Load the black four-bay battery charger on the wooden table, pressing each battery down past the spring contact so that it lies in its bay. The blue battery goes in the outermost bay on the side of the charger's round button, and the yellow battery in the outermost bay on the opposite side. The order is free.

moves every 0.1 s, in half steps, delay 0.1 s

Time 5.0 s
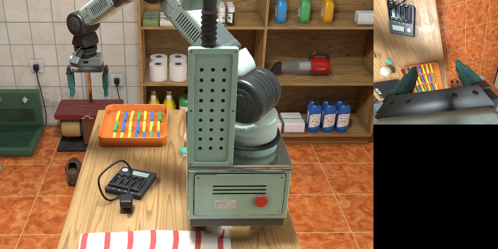C527 R427669620500600500400500499094e486571579

hold
R504502499500488500500
R512508498498468501489
R523514498496446500500
R531518497495430498483
R534518494495422498500
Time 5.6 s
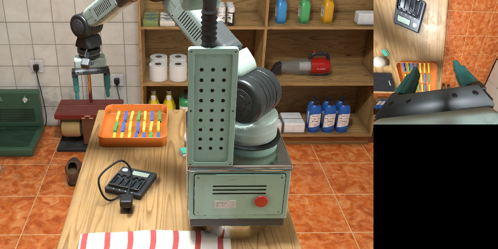C527 R430671620500600498404500471076e488571581

R534520494495420498479
R535520495497418497500
R535520495496416495479
R533518496496418495500
R535520497498418494496
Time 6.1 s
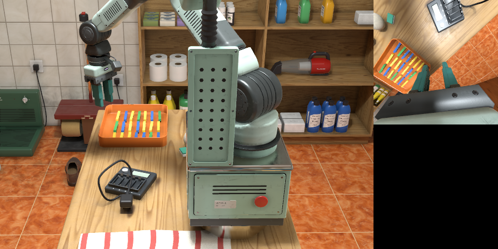C527 R439676618506600496449500414031e493570587

R535520497500418494500
R535520497500418494500
R531518497500422496500
R530516499500432496500
R521512498500446496500
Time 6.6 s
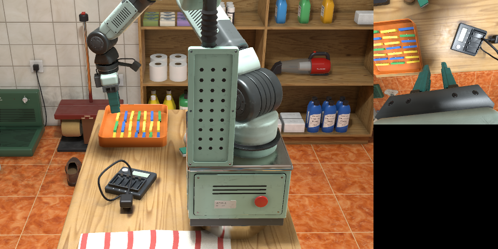C527 R448681617511599502518500402030e497570591

R515508499501466497500
R508504499499480498500
hold
R501500502500498500500
hold
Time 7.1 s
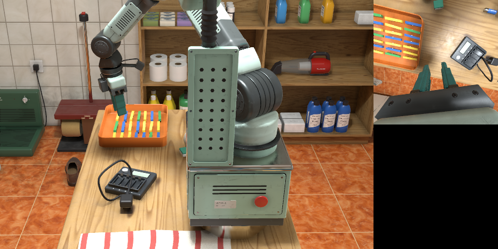C527 R450683618512599505540500409030e499569592

R500500500
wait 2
R531506497500496500500
R566514492500490500500
R598522488499476503500
R610526486498462505500
R615528486495450504500
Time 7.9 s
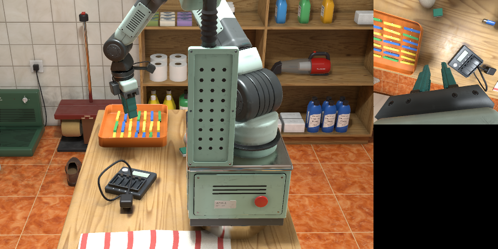C527 R462685616511599506548500412030e505566591

R604530486495442504500
R600532488495438504500
R596532487495438504500
R594534488494438502500
R598540488494438502500
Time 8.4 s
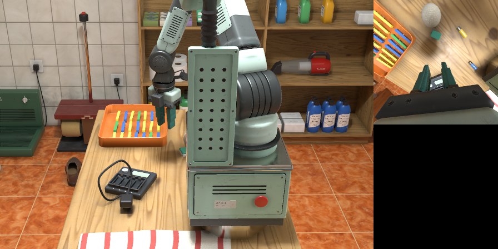C527 R490693613503600506585500447030e520561594

R600548488494442502500
R598552486494446502500
R572544487496462500500
R546532491496480500500
R532528494497490499500
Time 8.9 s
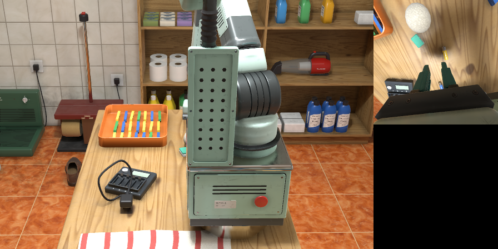C527 R513705610500600501600501493030e521566600

R531528497499492498500
R526526501502492499500
R522528500500494500500
R515528501500496500500
R506518500
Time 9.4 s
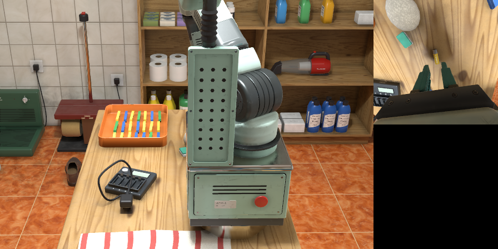C527 R521712609500600500600500501030e505574601

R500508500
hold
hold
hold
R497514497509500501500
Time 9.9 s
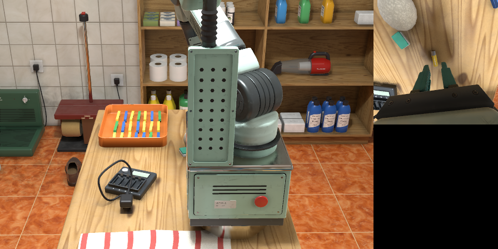C527 R522715609500600500600500502030e502577602

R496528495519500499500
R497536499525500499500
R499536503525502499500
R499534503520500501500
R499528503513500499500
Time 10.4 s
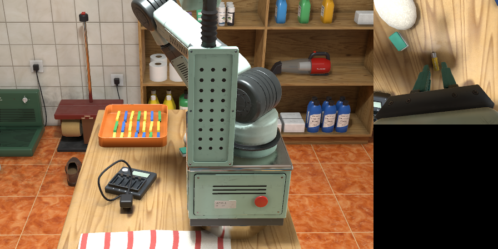C527 R521722609500599516600500501030e481592596

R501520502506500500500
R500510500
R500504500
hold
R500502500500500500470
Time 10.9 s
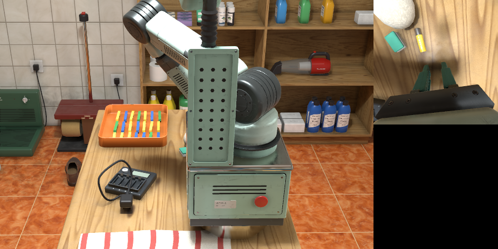C527 R521726609500598521600500501030e475601594

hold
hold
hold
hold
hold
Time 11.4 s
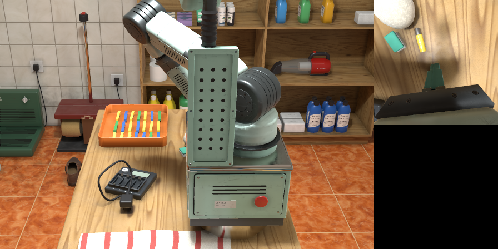C527 R521726609500598521600500501000e475601594

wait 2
R493478515500498500514
R486456531500496500527
R479448546500496500500
R478452555500496500500
R482468549500496500500
R488484535
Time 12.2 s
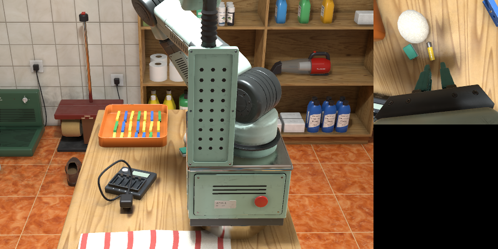C527 R517717617499598521600500504027e483586593

R492496518500498500500
R495500508
R499500503
hold
hold
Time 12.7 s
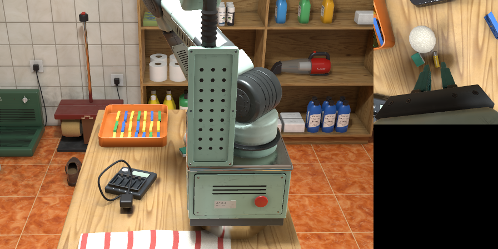C527 R515715622499598521600500506027e487583594

R501514502
R501526504
R502536506500498500500
R500538506
R500536504
R499528503
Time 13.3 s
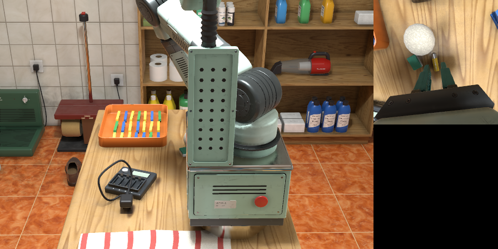C527 R515722624499598521600500507027e483591597

R499518503
R501510502
R500504500
hold
hold
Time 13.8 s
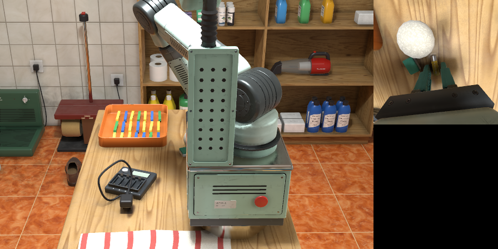C527 R515726624499598521600500507027e482596599

R500500500500500500473
hold
hold
hold
hold
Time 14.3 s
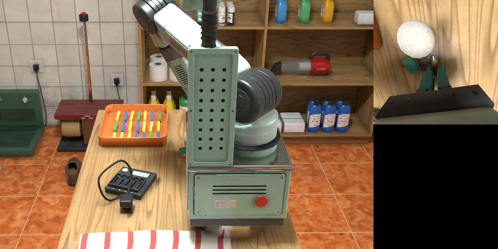C527 R515726624498598521600500507013e481596599

hold
R502486495
R502470489
R496448489500504500500
R485436495500512500500
R472438487497534499500
R461448476496556500500
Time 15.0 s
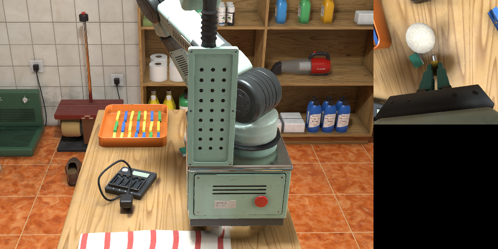C527 R514717622499598521600500503013e485585594

R461464470496568501500
R464476469496570501500
R469486469496570501500
R470490471496570501500
R472494472496570501500
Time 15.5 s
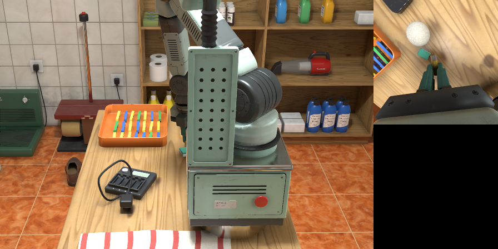C527 R505708615509598516585500448013e493571587

R472494472497570503500
R472496472497570503500
R471498475499570503500
R474500476499570503500
R471500475500572504500
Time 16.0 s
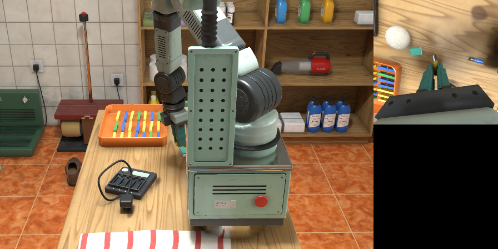C527 R498706608514599506538500407013e494569586

R472498476500570504500
R474498476500568504500
R472500476500570504500
R472500476500572504500
R473500478501570504500
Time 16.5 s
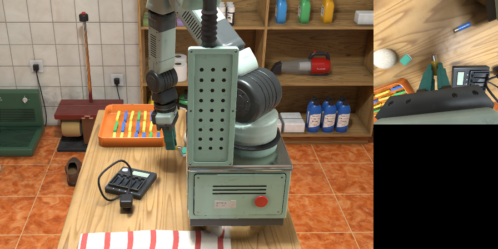C527 R491706601511599497474500403013e493569584

R470500477501570504500
R472502476501568502500
R471502475503570501500
R472502472503570503500
R472500470503572503500
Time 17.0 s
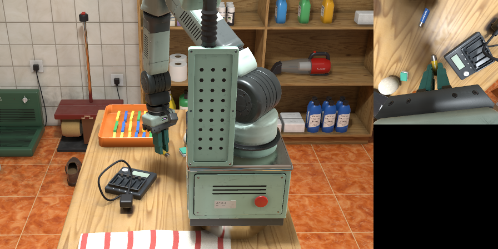C527 R483706595506600493422500437013e490569581

R472502470503572501500
R470504466503570501500
R469506463503568501500
R465506460504568500500
R465512458503560501500
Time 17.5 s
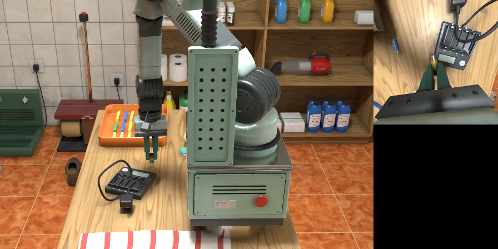C527 R475707587500600494400500497013e486569575

R465518460502548499500
R473520469500530500500
R484520480500514500500
R494514489
R499506496
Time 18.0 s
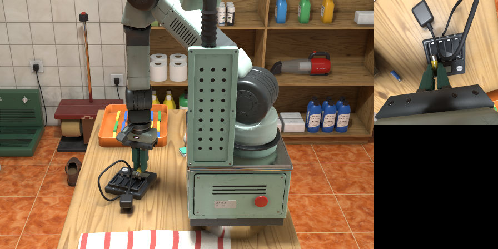C527 R468712578499600496406500533013e479573569

R500502500
hold
hold
hold
R500500500502502499500
hold
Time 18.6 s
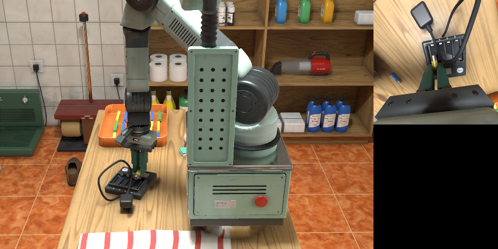C527 R468713577499600496406500533013e479573570

R500500500500500500500
hold
hold
R496510491496500501500
R494518483494500502500
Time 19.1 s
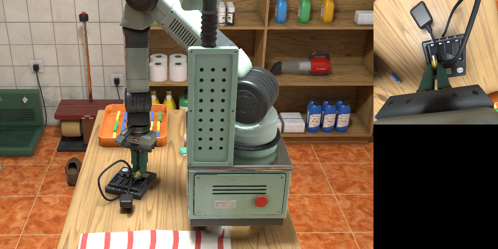C527 R468713577499600497406500534013e479574570

R493518481494500502500
R494512483
R496510489494500502500
R497510493489500504500
R499508498487500505500
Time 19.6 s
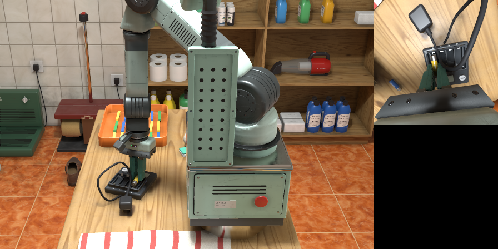C527 R467716573497600492406500534013e479577576

R500506500487500505500
R500504500489500504500
R500502500491500504500
R500502500494500502500
R500502500496500501514
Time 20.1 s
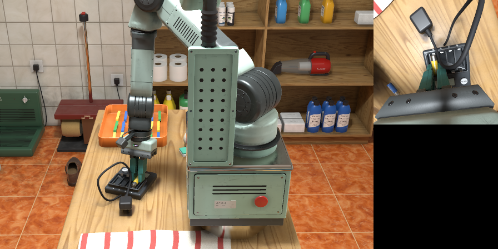C527 R466718573494598482406500534013e483580587

R500502500498500501506
hold
hold
hold
hold
